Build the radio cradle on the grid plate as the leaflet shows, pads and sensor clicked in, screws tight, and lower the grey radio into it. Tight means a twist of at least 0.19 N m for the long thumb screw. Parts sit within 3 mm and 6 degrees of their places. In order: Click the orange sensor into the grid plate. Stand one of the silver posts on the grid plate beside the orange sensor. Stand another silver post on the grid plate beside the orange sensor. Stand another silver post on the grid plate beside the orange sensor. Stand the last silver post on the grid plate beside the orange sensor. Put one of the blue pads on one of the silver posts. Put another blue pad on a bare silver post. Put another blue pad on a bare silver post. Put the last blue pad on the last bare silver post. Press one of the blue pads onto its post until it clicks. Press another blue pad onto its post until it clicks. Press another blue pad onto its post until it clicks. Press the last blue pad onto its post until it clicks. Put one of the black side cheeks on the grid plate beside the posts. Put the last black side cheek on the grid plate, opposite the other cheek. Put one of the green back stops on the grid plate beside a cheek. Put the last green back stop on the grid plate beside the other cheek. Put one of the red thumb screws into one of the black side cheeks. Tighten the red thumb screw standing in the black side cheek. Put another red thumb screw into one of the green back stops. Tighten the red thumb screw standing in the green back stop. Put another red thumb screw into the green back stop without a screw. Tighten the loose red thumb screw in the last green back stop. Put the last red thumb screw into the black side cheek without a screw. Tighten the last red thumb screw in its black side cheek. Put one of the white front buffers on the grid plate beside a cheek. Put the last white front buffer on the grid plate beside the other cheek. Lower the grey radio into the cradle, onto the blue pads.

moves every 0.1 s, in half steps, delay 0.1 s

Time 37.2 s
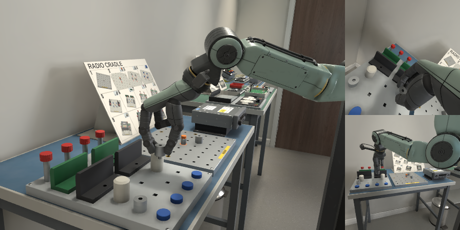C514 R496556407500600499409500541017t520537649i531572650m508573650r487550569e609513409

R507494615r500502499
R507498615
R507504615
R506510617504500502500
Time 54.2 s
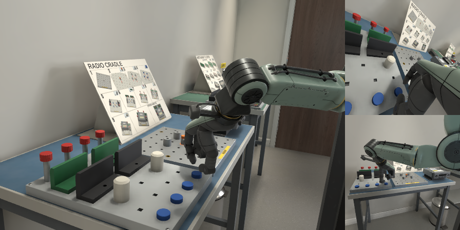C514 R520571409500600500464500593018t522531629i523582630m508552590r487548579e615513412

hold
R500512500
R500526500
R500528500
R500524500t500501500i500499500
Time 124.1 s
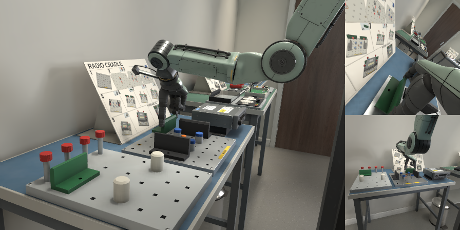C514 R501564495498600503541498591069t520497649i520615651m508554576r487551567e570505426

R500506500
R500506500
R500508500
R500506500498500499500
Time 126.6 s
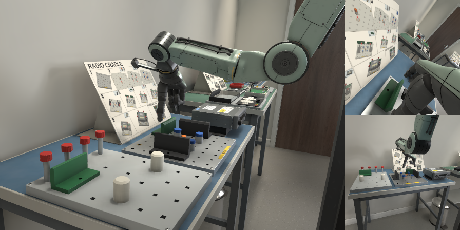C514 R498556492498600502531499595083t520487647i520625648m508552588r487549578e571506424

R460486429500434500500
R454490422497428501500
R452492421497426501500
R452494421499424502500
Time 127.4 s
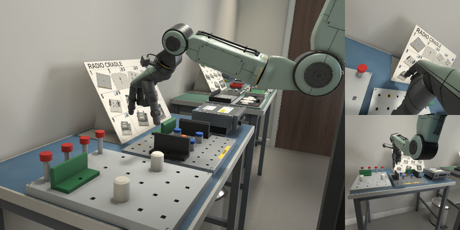C514 R478552456500600499426500567083t520486647i520625648m508552589r487549579e584511414

R453498419497424501500
R452498421497424503500
R452498421497424503500
R452498421497426501500
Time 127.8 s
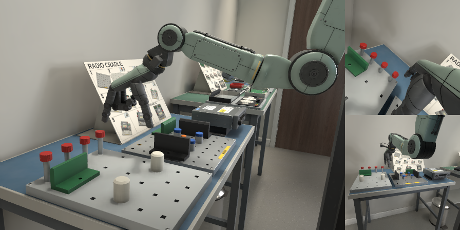C514 R469552440500600499402500522083t520486647i520625648m508552589r487549579e581510415

R452500421497426501500
R453500419497424501500
R453500419497424501500
R451500419497426501500
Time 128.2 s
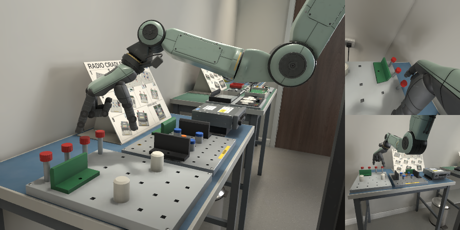C514 R459552422501600499406500465083t520486647i520625648m508552589r487549579e570506417

R454500422497428501500
R456500427497432501500
R462502434497440501500
R469504447497450501500
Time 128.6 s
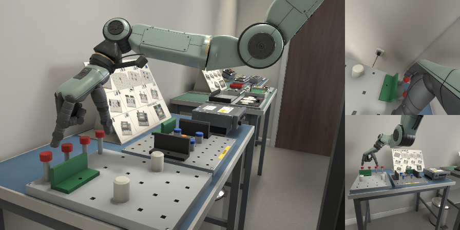C514 R448552404501600500441500419083t520486647i520625648m508552589r487549579e546494418

R478508461499464502500
R487516476500478500500
R494514489498488499500
R497504497
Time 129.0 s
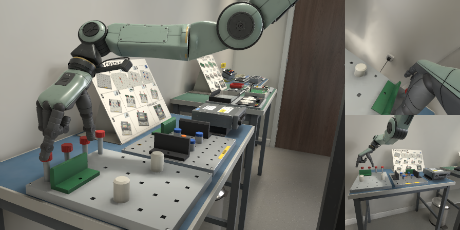C514 R445555398501600500458500409083t520486647i520625648m508552589r487549579e537487417

R500500500
hold
hold
R500522500502500501500
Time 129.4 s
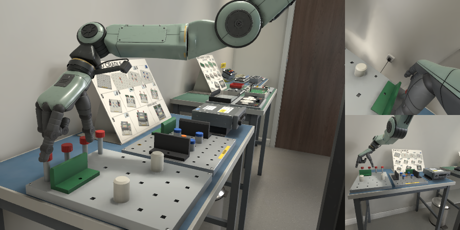C514 R445555398501600499459499409083t520486647i520625648m508552589r487549579e536486417

R500542500
R500544500
R500534500t500507502i500494502
R502520501t500511502i500490502
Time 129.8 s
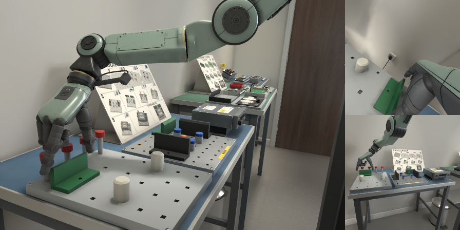C514 R445563398501600500459500409083t520487647i520625648m508552589r487549579e535484417

Rt500509501i500492501
R500500500i500496500
Rt500507502i500493502m500500499r500500499
Rt500517503i500483503m500500496r500500496
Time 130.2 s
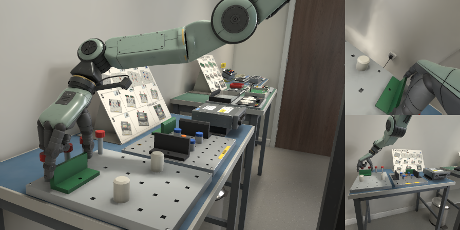C514 R445565398500600500459500409070t520495648i520617650m508552589r487549579e534484417

R500498500500502500500t501526503i501474503
Rt500526502m500500496r500500497
Rt501526502i501475502m500500496r500500497
Rm500500496r500500497
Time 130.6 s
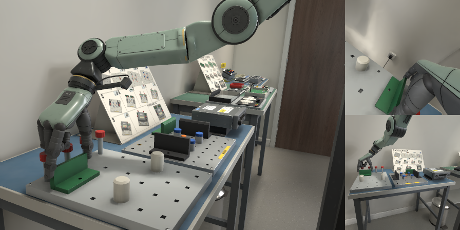C514 R445565398500600500458500409068t519497650i520615651m508552584r487549574e534484417

Rm500500496r500501497
R500496500m500500496r500501497
R500480500
R501464503500502500500m500501497r500501497
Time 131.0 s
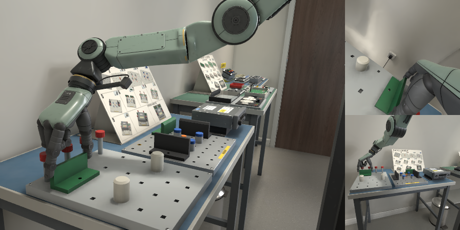C514 R445564398500600500458500409068t520497650i520615651m508552579r487550571e535484417

R505452509500512500500
R511446514500520500500
R515448520500530500500m500501499r500501499
R519458526500542500500
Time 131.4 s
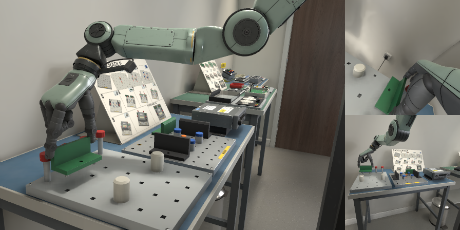C514 R446553400499600500448500414068t520497650i520615651m508553577r487551568e541490417

R523464532499550497500
R526470538499558497500
R528474546500568500500
R533480548500572500500
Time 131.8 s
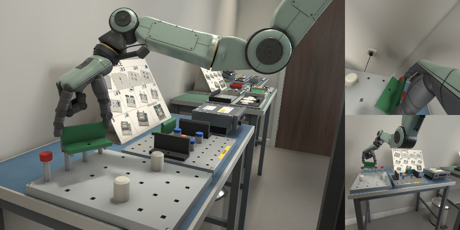C514 R452545410500600499414500449069t520497650i520615651m508554576r487552568e559502416

R533482548500572500500
R532488550501574498500
R530492549501574498500
R531496547503572499500
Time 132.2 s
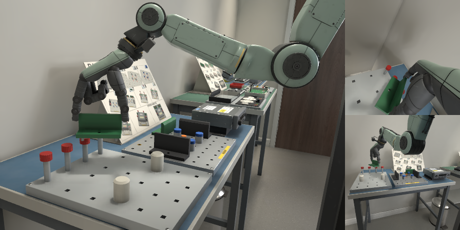C514 R459542421500600498400500502069t520497650i520615651m508554576r487552568e572507413

R531496547503572499500
R530498549503574499500
R532500550503574499500
R533504548501574498500
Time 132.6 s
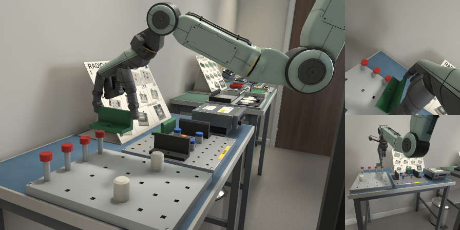C514 R466541431499600498417500555069t520497650i520615651m508554576r487552568e577509411

R530506549501572498500
R530508549503572499500
R531510547503574497500
R531512547502574496500
